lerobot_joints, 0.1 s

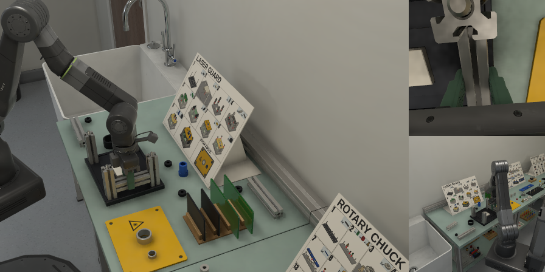R joints 51 39 91 0 50 -30, 310 -408 931, 0 0 -100, -34 -94 0, 30. Torso joints 477. Base. Camera -377 -1413 1923, 59 58 -57, 70 -72 -1
{"j1.pos": 50.6, "j2.pos": 38.6, "j3.pos": 91.4, "j4.pos": -0.2, "j5.pos": 50.2, "j6.pos": -30.3, "grip.pos": 27, "t1.pos": 476.8, "forward.pos": 0.0, "left.pos": 0.0, "turn_left.pos": 0.0}

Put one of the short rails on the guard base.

{"j1.pos": 50.6, "j2.pos": 39.6, "j3.pos": 91.8, "j4.pos": -0.2, "j5.pos": 48.7, "j6.pos": -30.2, "grip.pos": 0, "t1.pos": 476.9, "forward.pos": 0.1, "left.pos": 0.1, "turn_left.pos": 0.0}
